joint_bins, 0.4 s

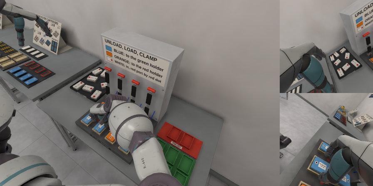R joints 0 123 41 130 136 -43 -45, 527 -137 66, 0 0 -100, 1 100 0, 62, tips 21 17 153, 30 99 155, 6 99 155. L joints 155 57 -57 112 95 -115 55, 556 270 441, 0 0 -100, -100 0 0, 119, tips 21 14 152, 30 -130 154, 6 -130 154. Torso joints 255. Base. Camera 224 -557 795, 62 35 -70, 54 -84 6

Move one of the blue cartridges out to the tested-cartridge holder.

125 128 126 129 125 131 127 133 128 128 128 128 128 128 128 128 128 128 128 128 128 128 128 128 255 128 128 128 128 128 128 128 128 128 128 128 128 128
